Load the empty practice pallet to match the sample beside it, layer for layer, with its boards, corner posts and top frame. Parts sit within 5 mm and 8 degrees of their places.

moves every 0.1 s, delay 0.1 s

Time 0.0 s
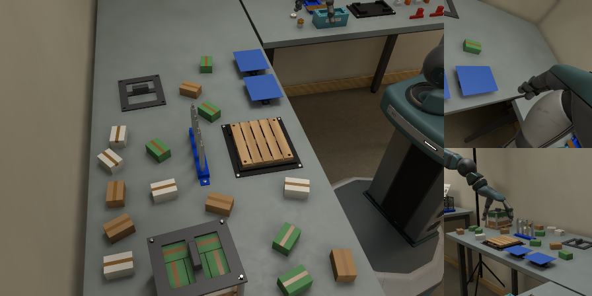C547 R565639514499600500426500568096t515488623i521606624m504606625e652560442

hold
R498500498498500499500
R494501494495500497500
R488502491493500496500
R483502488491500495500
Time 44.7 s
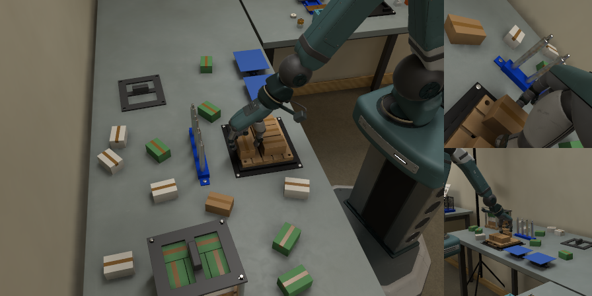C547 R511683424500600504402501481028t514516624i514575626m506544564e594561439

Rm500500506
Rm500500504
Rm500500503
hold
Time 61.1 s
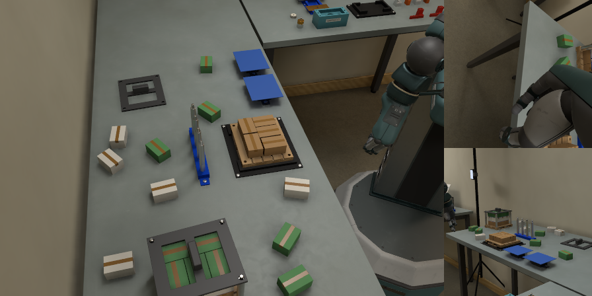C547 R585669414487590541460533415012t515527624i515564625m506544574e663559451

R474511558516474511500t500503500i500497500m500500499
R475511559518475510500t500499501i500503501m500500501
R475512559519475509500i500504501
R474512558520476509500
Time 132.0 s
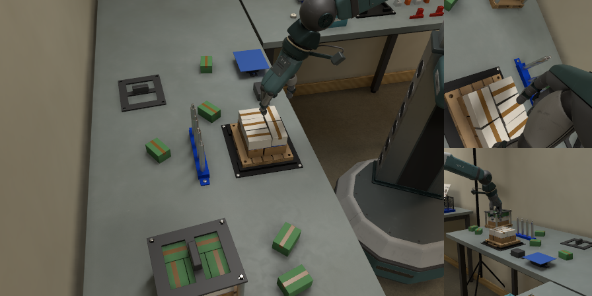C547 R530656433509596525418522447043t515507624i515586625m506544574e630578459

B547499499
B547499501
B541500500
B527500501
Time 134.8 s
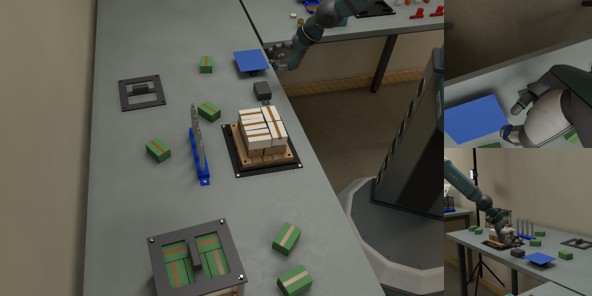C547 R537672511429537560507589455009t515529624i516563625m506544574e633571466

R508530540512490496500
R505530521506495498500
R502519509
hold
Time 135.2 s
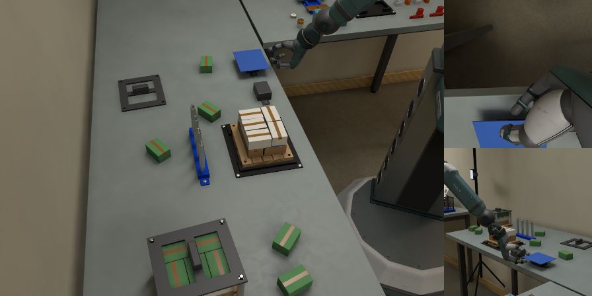C547 R540684528421530554519595474009t515530625i516564625m506544574e627577475

R501500501500500500500
R501500501
R499500501
R493501499
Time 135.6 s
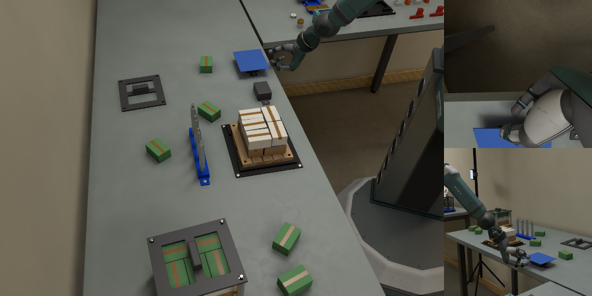C547 R540686529421530554519595475009t515530625i516564625m506544574e627578476

R487501498500499500500
R485501498500498500500
R487501497t500504500i500497501
R491500498500499500500
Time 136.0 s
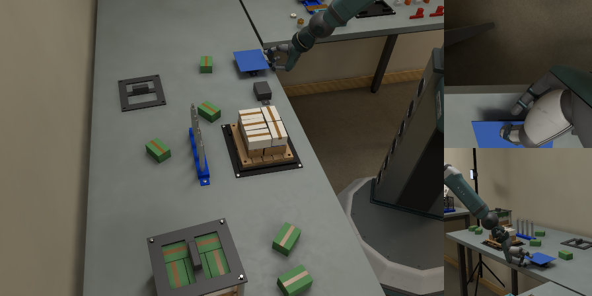C547 R535686528421530553519595475009t515530625i516564625m506544574e624580476

R494500499t500504499i500498499
R497499499t500508498i501493498m500500498
R499498499t500505500i501494500m500500501
R500497500t500502501i500498501m500500501
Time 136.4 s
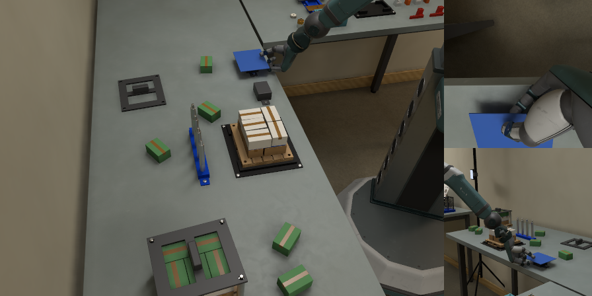C547 R532686528420530552520595475001t515535624i516559625m506544573e623581476

R500497500t500502501i500497501
R500494500t500504500i501495500
R500491500t500505500i501494500
R501485500t500504499i501495498m500500499
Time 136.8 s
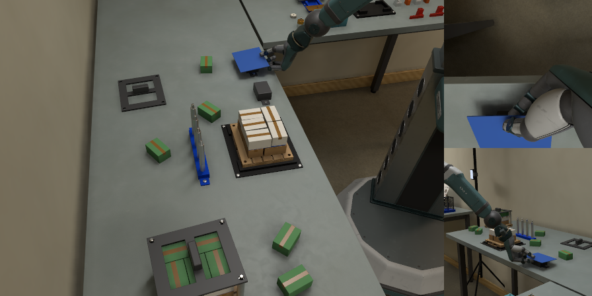C547 R532684528420530552520595475000t515539625i516555626m506544574e624580475

R501479500t501508497i501491497m500500497
R500476500t501509496i501493497
R499478500i500495498m500500497
R499487500t501510497i500496498m500500497
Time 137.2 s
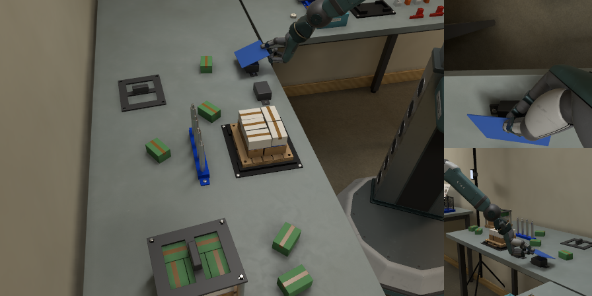C547 R533676528420530552520595475000t515538625i517550625m506544572e628577473

Ri500497498m500500497
hold
Rt502510497m500500497
R501498500
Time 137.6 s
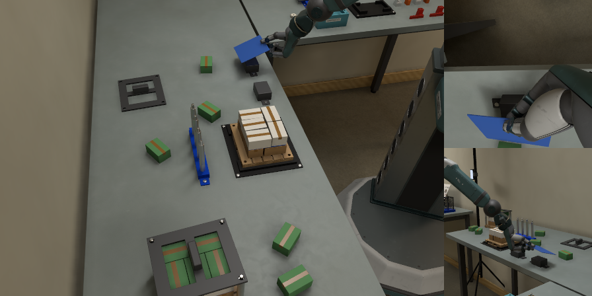C547 R532673528420530552520595475000t515538625i517550625m506544569e629576473

R501489500m500500497
R500480500
R500475500m500500497
R500477500
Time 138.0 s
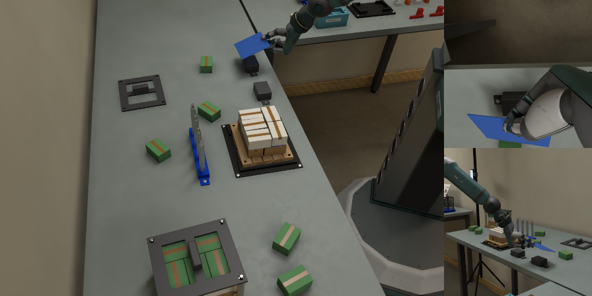C547 R533668528420530552520595475000t515538625i517550625m506544565e631574472

R500486500
hold
hold
hold
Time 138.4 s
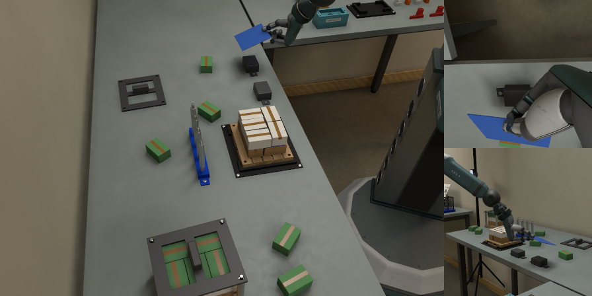C547 R533662528420530552520595475000t515538625i517550625m506544563e633572470

B501500500
B506500499
B515500497
B526500494
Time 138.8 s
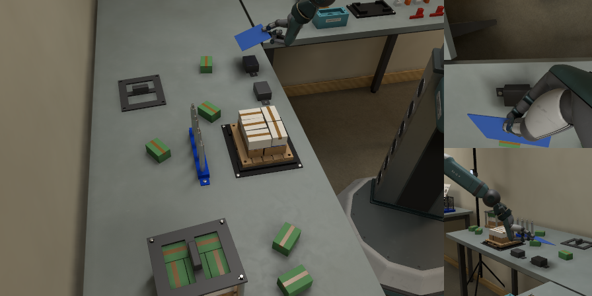C547 R532662527420530552520595475000t515538625i517550625m506544563e633572470

B537500491
B546500489
B554499487
Rt502511497i500498499m500501499 B559499485
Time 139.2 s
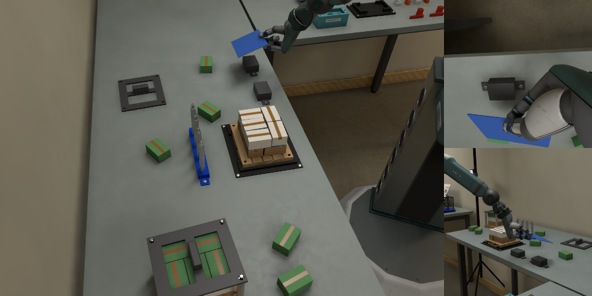C547 R529662516421530554519595475000t515538625i517550625m506544563e628572456

B563499486
B565499486
B566499485
B564499485
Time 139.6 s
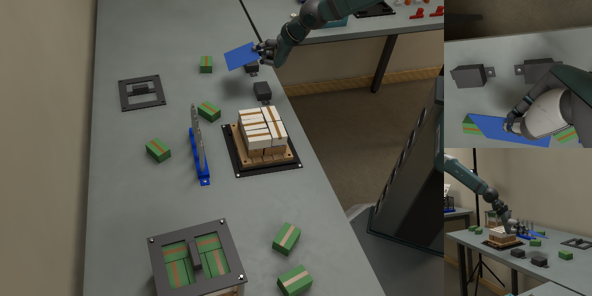C547 R522662497424530558518595474000t515539625i517551625m506545562e618572433

B560499486
B554499488
B547499490
B539500492
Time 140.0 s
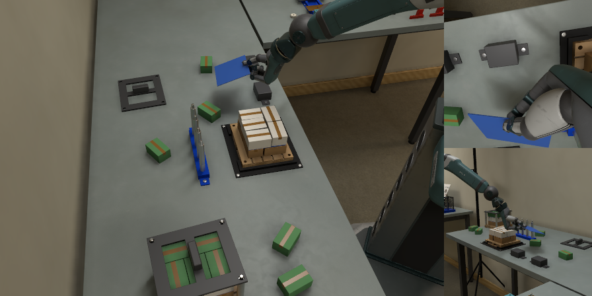C547 R514662479427530561517595473000t515539625i517551625m506545562e608572411

B529500494
B518500495
hold
hold
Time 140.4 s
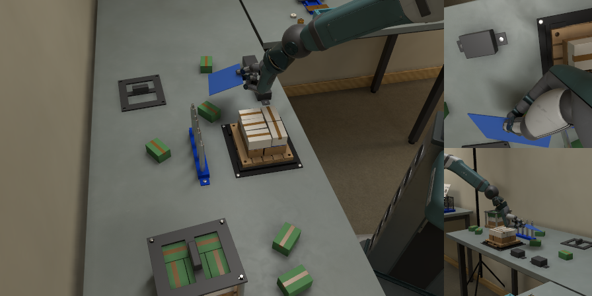C547 R510662470428530563516595473000t515539625i517551625m506545562e602572400

hold
hold
hold
hold
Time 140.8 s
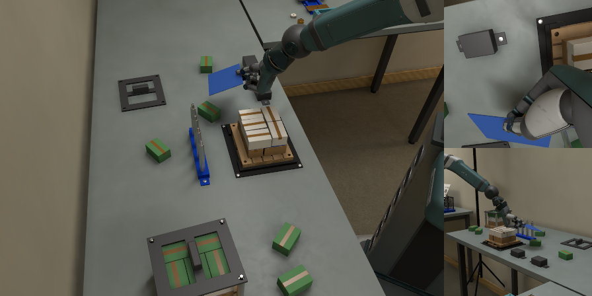C547 R510662470428530562516595473000t515539625i517551625m506545562e602572400

R511496487500499500500
R524493473500498500500
R536492460500497500500
R542495452500497500500
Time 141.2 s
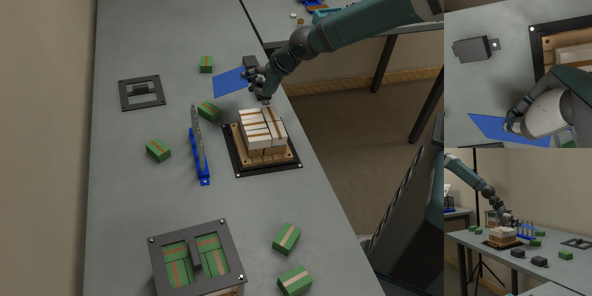C547 R515661465427530562516595473000t515539625i517551625m506545562e607568396

R544498449500496500500
R542502450500495500500
R533508459499496499500
R523512471499497499500
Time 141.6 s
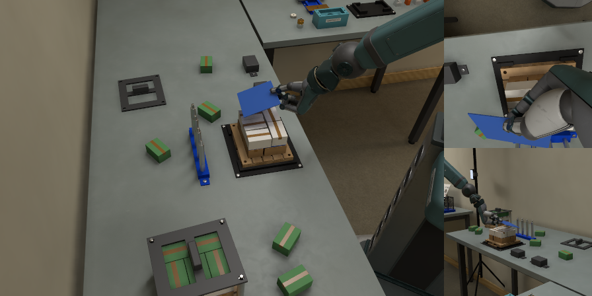C547 R534660443423529557517595475000t515539625i517551625m506545562e625560383

R511509485
hold
hold
hold
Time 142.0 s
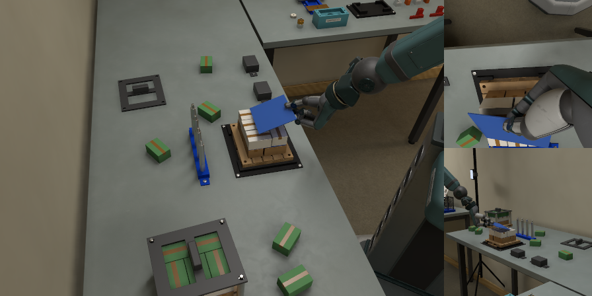C547 R540663435422530555519595475000t515539625i517551625m506545562e629559380

R500500499
hold
R500500499
hold
R500500499
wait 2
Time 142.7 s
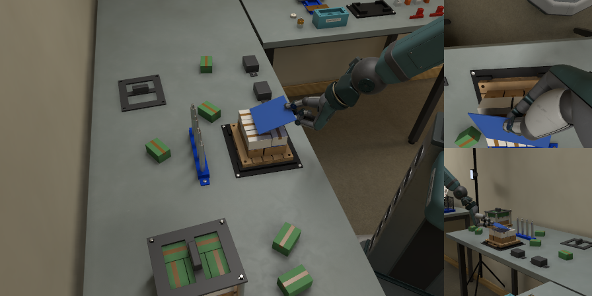C547 R540663435422530555519595474000t515539625i517551625m506545562e629559379

R498509499
R497517499500499500500
R499520500
R503518500500500500500
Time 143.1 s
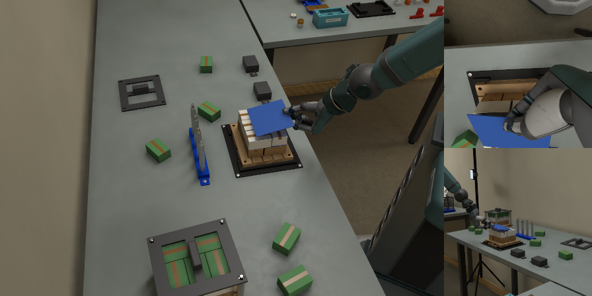C547 R539668435422530554519595475000t515539625i517551625m506545562e626560381

R504513500
R503508500500501500500t502508497
Rt500503499i500499500
R500501500t500499500i500501500
